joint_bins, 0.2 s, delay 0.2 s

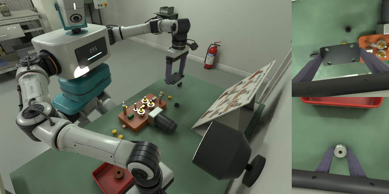R joints 87 34 -86 44 -99 81 -148, 658 -388 16, 16 -7 -98, 38 93 0, 38. L joints 101 32 -85 81 -83 102 34, 522 175 146, 0 0 -100, -29 -96 0, 111. Torso joints 241. Base. Camera 692 -508 575, -35 69 -64, 89 45 -1

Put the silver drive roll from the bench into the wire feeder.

131 130 128 133 128 132 130 57 128 128 128 128 128 128 128 202 128 128 128 128
